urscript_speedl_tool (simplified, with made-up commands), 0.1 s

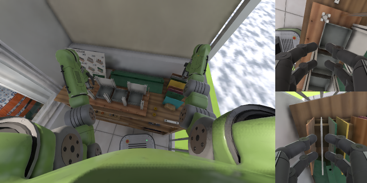R 420 634 526, 2 100 0, -37 0 -93, 13, tips 18 -15 147, 18 15 147, -18 14 146, -18 -14 146. L -350 566 380, 0 100 0, -3 0 100, 13, tips 19 14 147, 18 -14 147, -18 -15 147, -18 15 146. Base. Camera 829, 0 87 50, 100 0 0

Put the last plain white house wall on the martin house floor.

right: speedl(in_tool([-0.016, 0.000, 0.000, 0.00, 0.00, 0.00]), a=5)
right: rq_move(228)
right: set_thumb([0.000, 0.000, 0.000])
right: set_index([0.000, 0.000, 0.000])
right: set_middle([0.000, 0.000, 0.000])
right: set_ring([0.000, 0.000, 0.000])
left: speedl(in_tool([0.000, 0.000, 0.000, 0.00, 0.00, 0.00]), a=5)
left: rq_move(229)
left: set_thumb([0.000, 0.000, 0.000])
left: set_index([0.000, 0.000, 0.000])
left: set_middle([0.000, 0.000, 0.000])
left: set_ring([0.000, 0.000, 0.000])
set_base([0.000, 0.000, 0.00])
